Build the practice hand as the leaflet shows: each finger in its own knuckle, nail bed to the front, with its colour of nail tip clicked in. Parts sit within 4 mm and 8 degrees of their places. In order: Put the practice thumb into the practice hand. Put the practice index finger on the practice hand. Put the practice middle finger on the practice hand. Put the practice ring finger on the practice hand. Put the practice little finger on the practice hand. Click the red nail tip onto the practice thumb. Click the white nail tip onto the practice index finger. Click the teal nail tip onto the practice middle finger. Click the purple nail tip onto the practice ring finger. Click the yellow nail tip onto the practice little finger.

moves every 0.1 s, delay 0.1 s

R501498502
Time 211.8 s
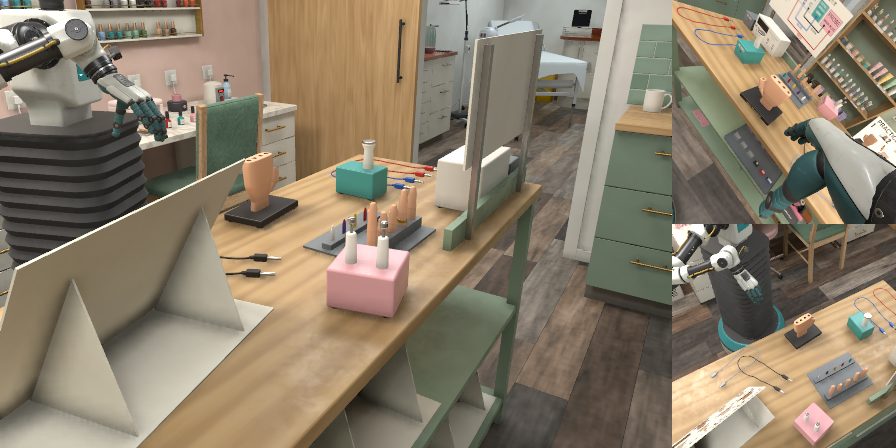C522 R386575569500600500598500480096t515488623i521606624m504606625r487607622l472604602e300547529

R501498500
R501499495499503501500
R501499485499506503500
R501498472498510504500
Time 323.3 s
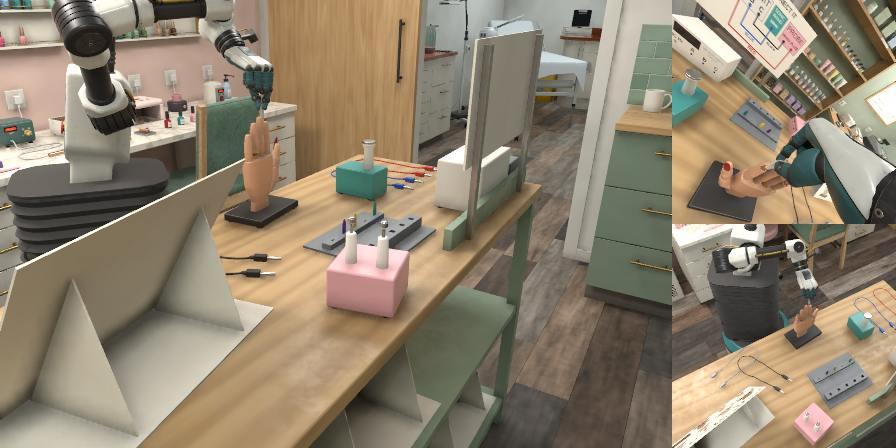C522 R455561581508598483581483444000t515541624i517553626m507545563r490543556l478542551e369515553

R502504501
R501504500
R500503499
R499502499
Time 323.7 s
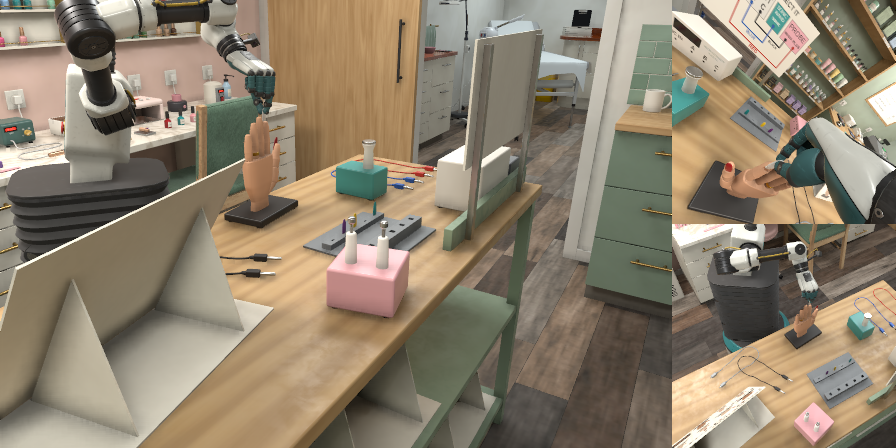C522 R456563581508598483581484444000t515541624i517553626m507545563r490543556l478542551e370516552

R499502500
R498501501
R498501501
R498502501
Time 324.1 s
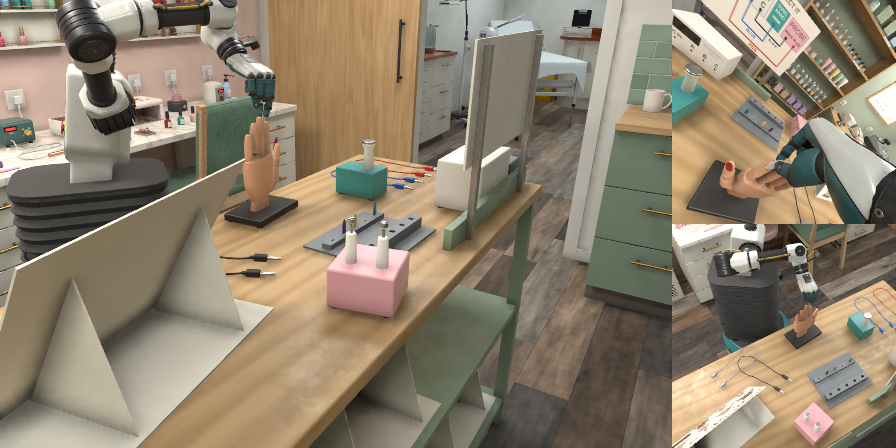C522 R456564581508598483581483444000t515541624i517553626m507545563r490543556l478542551e371518551

R499503501
R499503501
R499504501t506522491
R499504501
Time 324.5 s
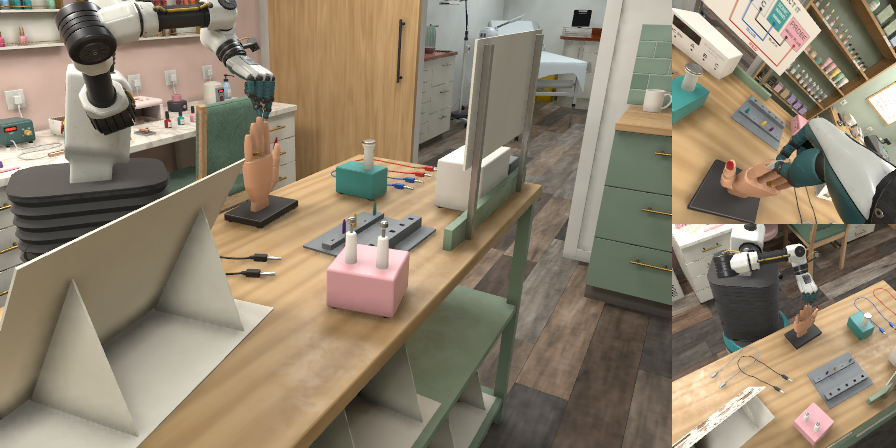C522 R456565580508598483581483444000t515541624i517553626m507545563r490543556l478542551e372519550

R500504501
R500504501
R500501502
R499499502
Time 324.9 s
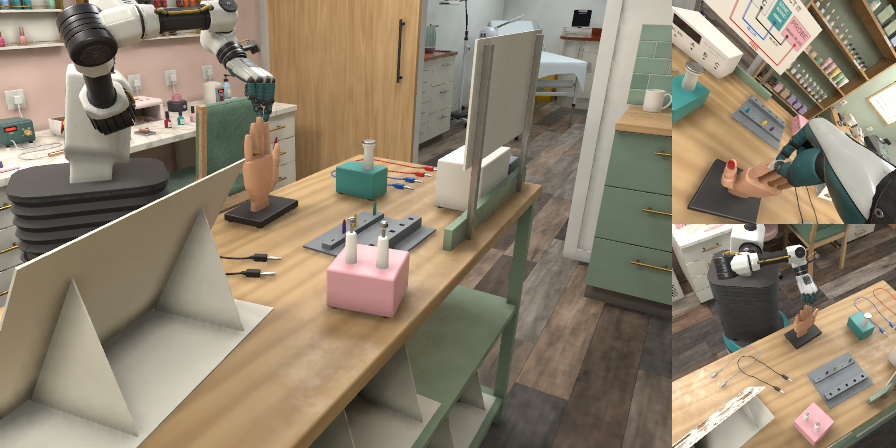C522 R456566580509598483581483444000t515541624i517553626m507545563r490543556l478542551e372520549

hold
hold
Rt503512496i502487495
Rt500501500i500499500
Rt500498500i500502500
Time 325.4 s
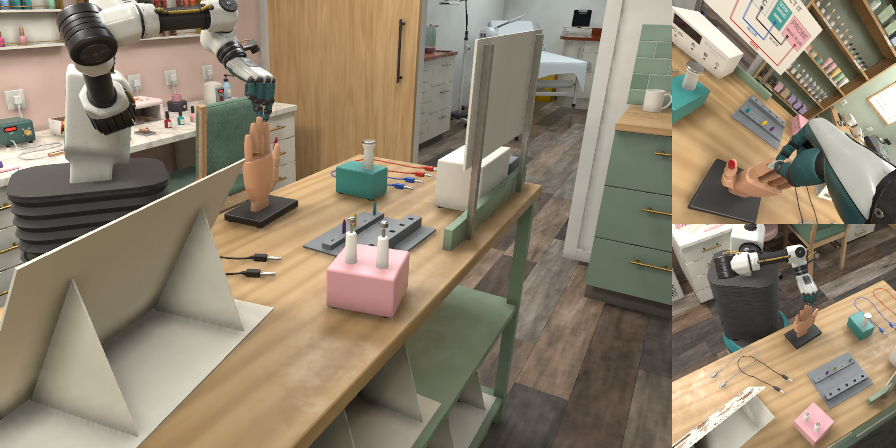C522 R456566581508598483581483444000t515541624i517554626m507545563r490543556l478542551e372519550

Rt500496500i499504500
R500499501t501491500i499508499m500499502r500499502l500499501
Rt500487500i498512499m500500504r500498504l500498503
Rt500491500i499508500m500499504r500497505l501497504
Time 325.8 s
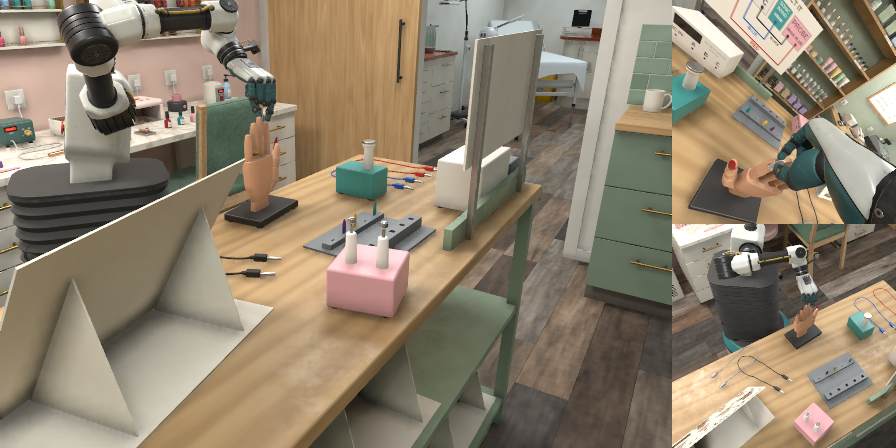C522 R456567581508598483581484444003t515534624i516560626m507544564r490542557l478541552e372520550

Rt500496500m500499507r500499506l501499505
Rm499500505
Ri500499500m499501504r500501503l500500503
R499494501m500500502r500500502
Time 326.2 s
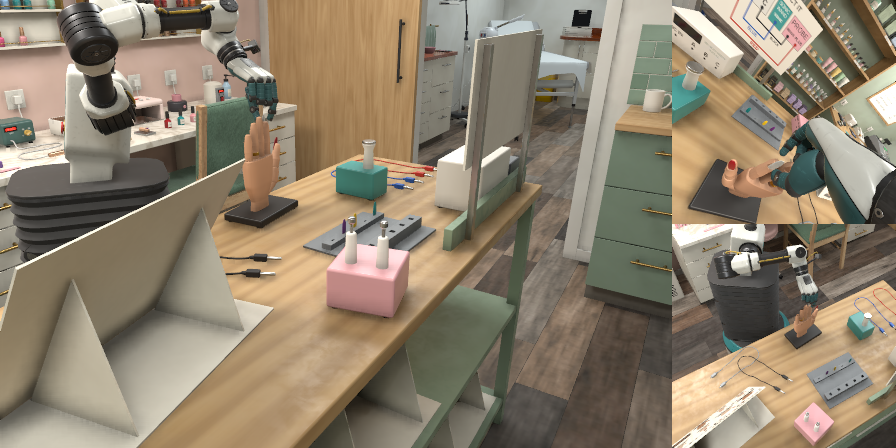C522 R456567581508598483581484444012t515528624i515566626m506544571r490541563l479540557e372519550

R500484500m500500502r500500502l500500502
R508479497m500500502
R522483494500501501500m500500502r500499501
R536493489500503501500
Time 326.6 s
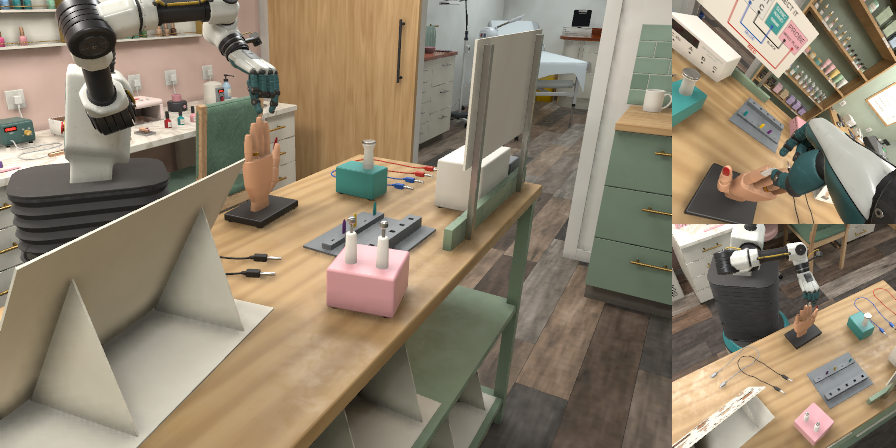C522 R459561580508598483581484444012t515528625i516566626m506544573r490541565l479539559e371516552

R547503486500503501500
R551511485501503500500
R551517486501503500500
R548521488500503500500
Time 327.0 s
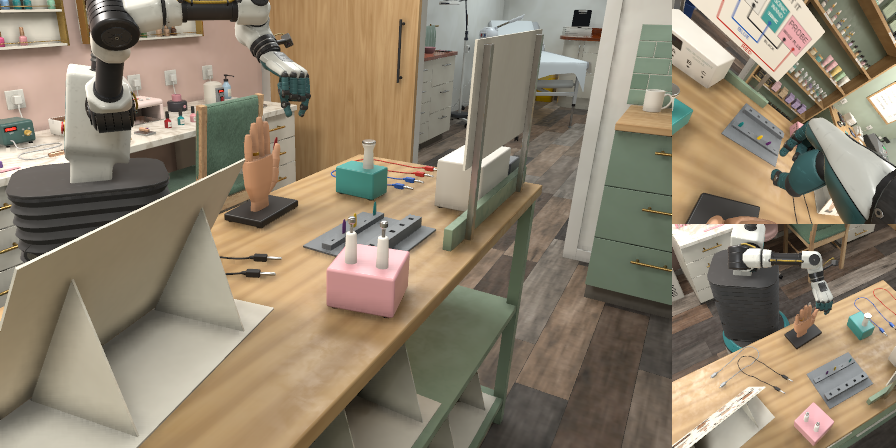C522 R478564574505599484579486440012t515528625i515566626m506544574r490540566l479539559e382513560

R546524488500503500500
R545526488500503499500
R544528488501503499500
R543530488
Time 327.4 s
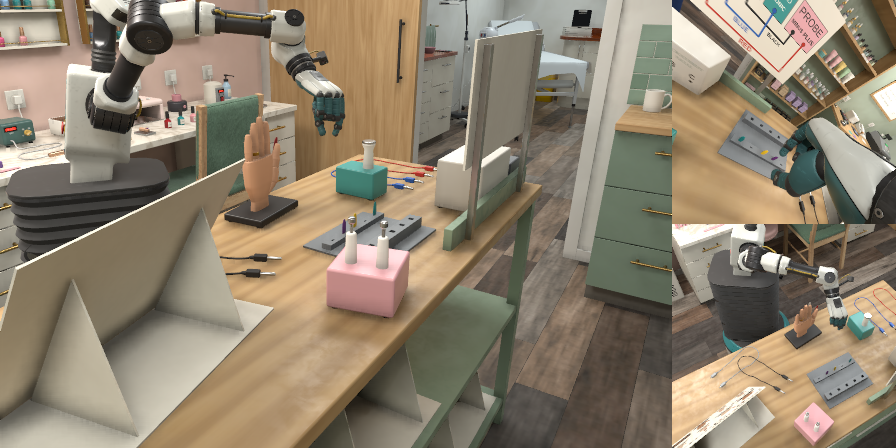C522 R498574569503599484576487437012t515528625i515566626m506544574r490540566l479539559e398515570

R541533487500502499500
R538536487500502499500
R533538489500503500500
R527538492
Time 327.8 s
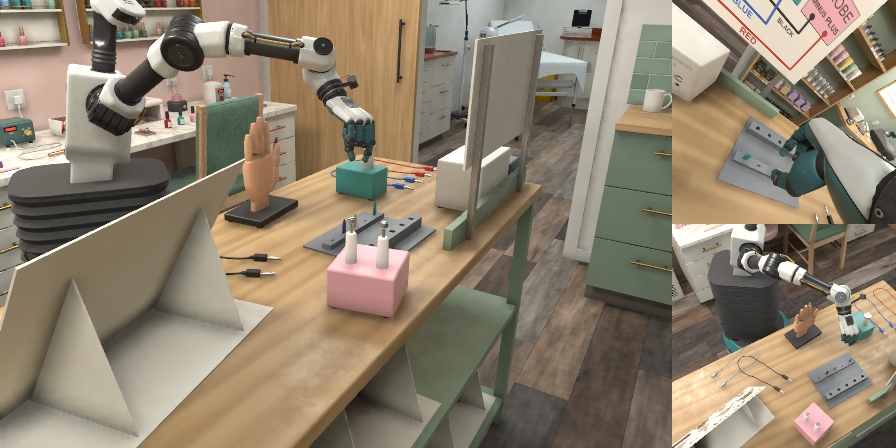C522 R514588564502599484574488434012t515528625i515566626m506544574r490540566l479539559e414525578

R520535495500501499500
R513529497
R506524499501501499500
R501517500
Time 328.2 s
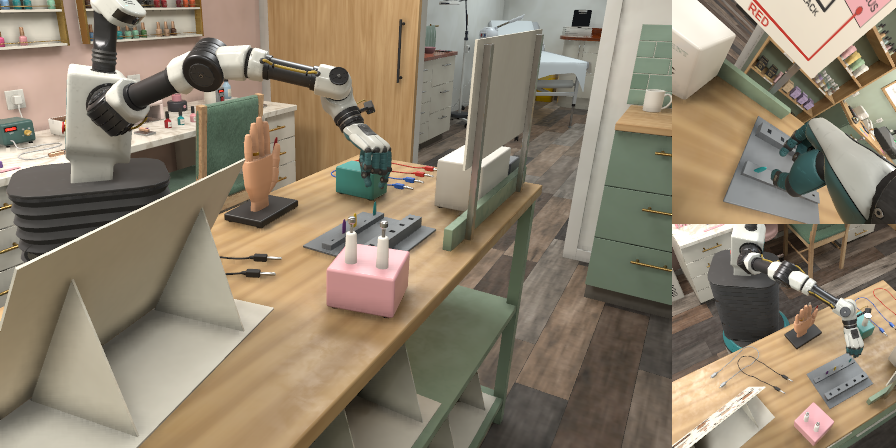C522 R523603561502599484573488433012t515528625i515566626m506544574r490540566l479539559e424537583

R499508500
hold
hold
hold
R496506500
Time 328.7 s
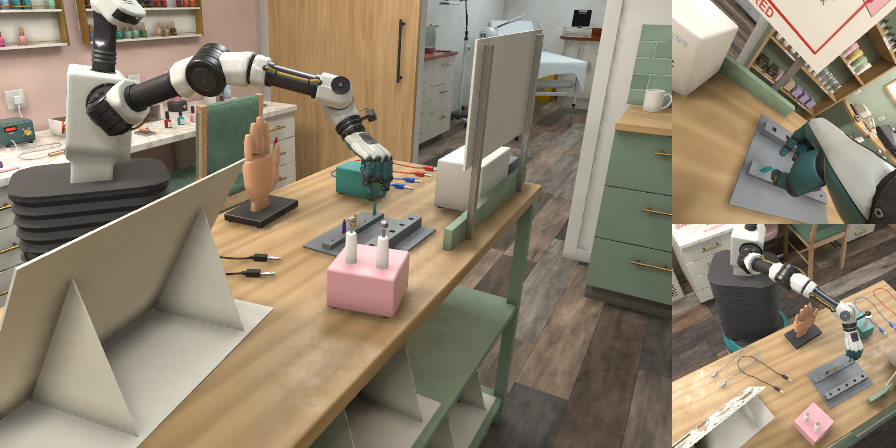C522 R523606561502599485573488433012t515528625i515566626m506544574r490540566l479539559e426540584

R495513500
R495517500
R497513500
R497508500499501500500
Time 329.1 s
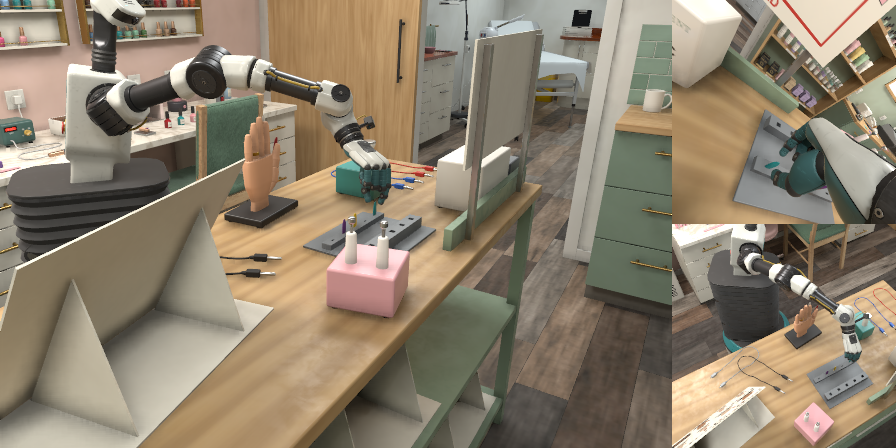C522 R522612561502599485573488433012t515528625i515566626m506544574r490540566l479539559e426541584

hold
hold
hold
Rt500505500i500494500
hold
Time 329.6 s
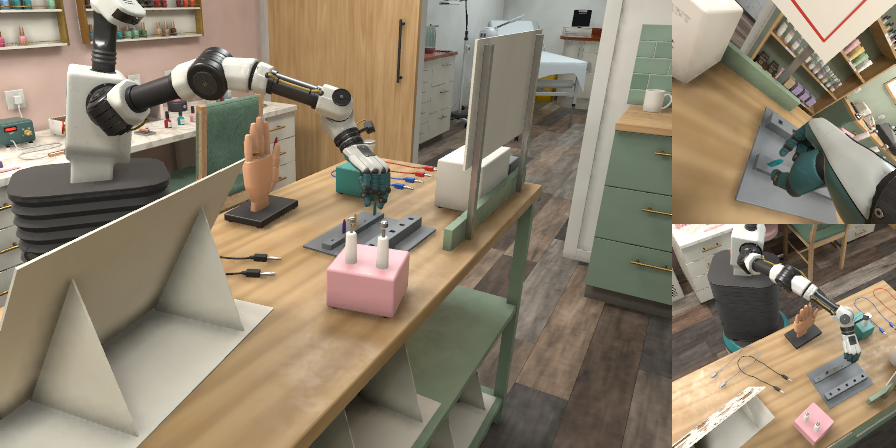C522 R522614561502599484572488432011t515528625i515565626m506544574r490540566l479539559e427542584

Rt500505500i500494500
Rt500505500i501493500
Rt500505500i501494500
Rt500505500i501493500
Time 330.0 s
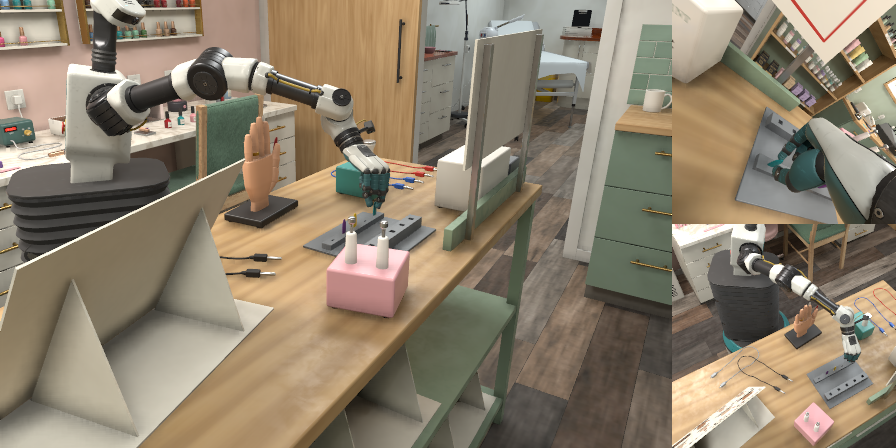C522 R522614561502599484572488432001t515535625i516557626m506544574r490540566l479539559e427542584

Rt500505500i501495499
Rt499505500
Rt500506498i501494498
Rt501514494i502485494m500500497r500501498l500500498
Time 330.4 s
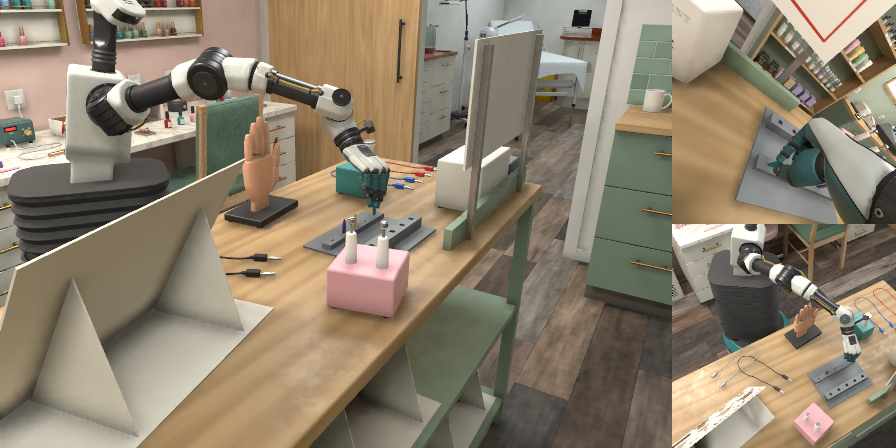C522 R522614561502599484572488432000t515538625i517554626m506544574r490540566l479539559e427542584

Rt503521490i504477489r500500497
Rt503522491i505476489m500500497r500500497l501500497
R498495501t503521491m500500497r500500497
R498490501m500500497r500500497l501501498
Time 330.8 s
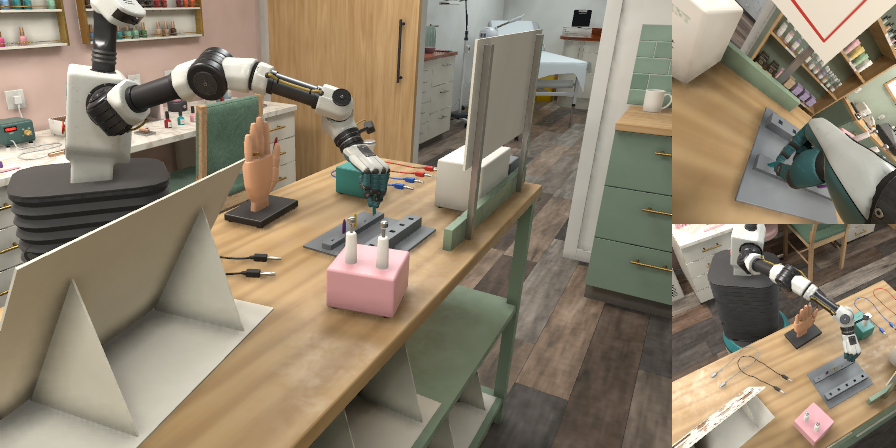C522 R522614561502599484572488432000t515539624i517552625m506544571r490540563l479539557e427542584

R497483500t503522491m500500497r500500497l500500498
R496478500m500500497r500500497l500500498
R491473501500499500500
R486465503m500500497r500501497l500501498
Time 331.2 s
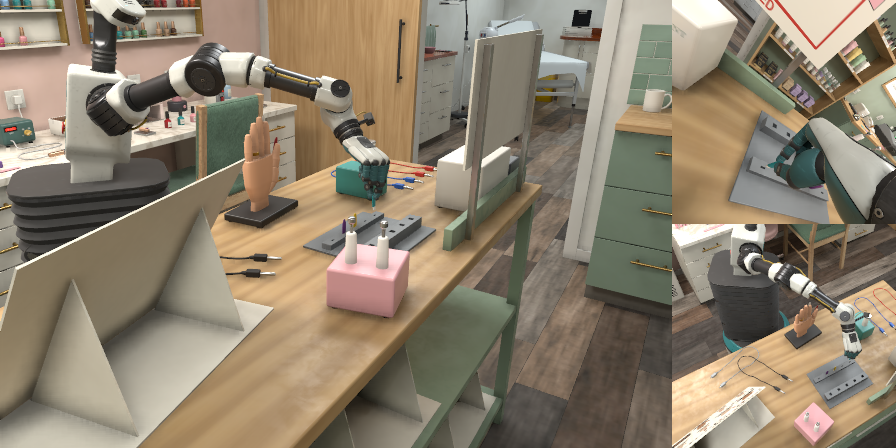C522 R522607561502599484572488432000t515539624i517552625m506544567r490540559l479540554e425540583

R478458505500499500500
R470453506500499500500
R463454507500498500500i504478490m500501498r499501499l500501498
R459456508
